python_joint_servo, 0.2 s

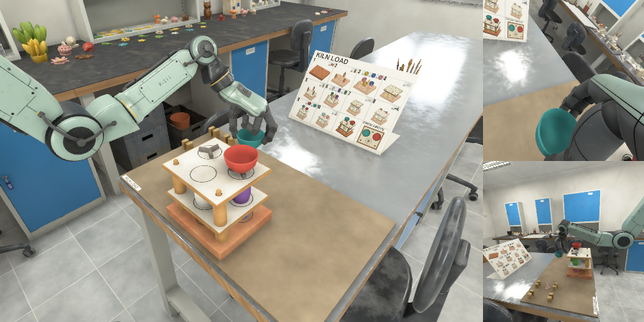R joints -3 24 87 -30 -88 52, 705 -61 192, 1 0 -100, 59 -81 0, 68, tips 19 12 149, 30 100 150, 8 99 150, -14 51 69. Torso joints 838. Base. Camera 214 -606 645, 52 61 -60, 77 -64 0
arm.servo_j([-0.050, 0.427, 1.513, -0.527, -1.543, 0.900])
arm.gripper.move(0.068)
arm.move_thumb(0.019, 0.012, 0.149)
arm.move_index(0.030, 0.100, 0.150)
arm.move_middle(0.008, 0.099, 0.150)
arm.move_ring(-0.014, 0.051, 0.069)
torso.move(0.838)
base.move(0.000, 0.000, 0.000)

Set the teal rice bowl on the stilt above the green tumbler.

arm.servo_j([-0.030, 0.366, 1.724, -0.461, -1.620, 0.716])
arm.gripper.move(0.053)
arm.move_thumb(0.019, 0.024, 0.149)
arm.move_index(0.030, 0.093, 0.150)
arm.move_middle(0.008, 0.093, 0.149)
arm.move_ring(-0.014, 0.051, 0.068)
